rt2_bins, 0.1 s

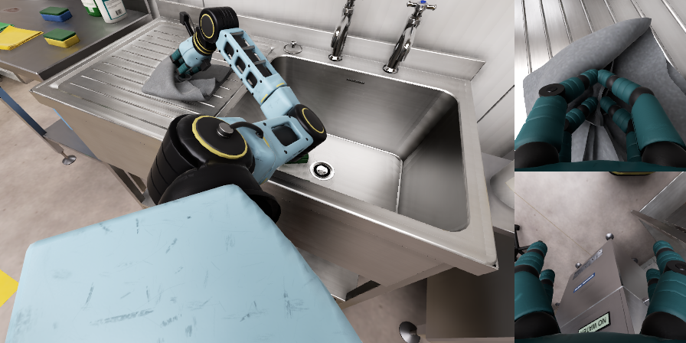R 418 -242 1033, 0 0 -100, 0 100 0, 112, tips 19 -66 131, 19 66 131, -19 66 131, -19 -66 131. L 94 764 935, -45 58 -68, 87 45 -19, 0, tips 18 2 132, 19 -8 132, -19 -9 132, -19 7 133. Camera 78 70 1302, 20 56 -80, 94 -34 0

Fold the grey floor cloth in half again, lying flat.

0 128 128 128 128 128 128 0 128 128 128 128 128 128 128 128 128 128 128 128 130 129 131 128 128 128 254 128 128 128 128 128 128 128 128 128 128 128 128
